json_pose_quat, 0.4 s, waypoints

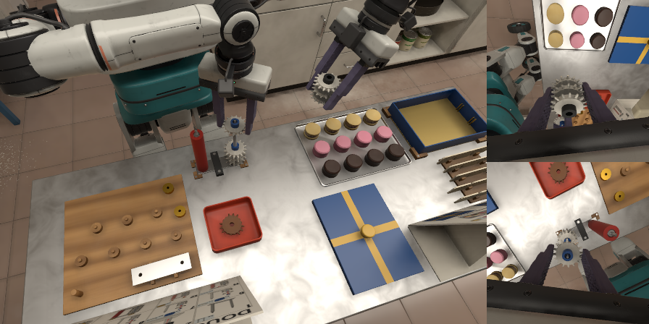R 354 98 1040, 0 -1 -100, -65 -76 0, 56. L 381 298 1083, 4 -42 -91, 100 8 0, 56. Base. Camera 741 -61 1573, -46 22 -86, 40 92 2
{"right": {"position": [0.354, 0.098, 1.040], "rotation": [0.003, 0.937, -0.349, 0.001], "gripper": 0.056}, "left": {"position": [0.381, 0.298, 1.083], "rotation": [0.160, 0.662, 0.718, -0.146], "gripper": 0.056}, "base": [0.000, 0.000, 0.000]}

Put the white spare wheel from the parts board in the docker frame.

{"right": {"position": [0.354, 0.098, 0.996], "gripper": 0.047}, "left": {"gripper": 0.047}}
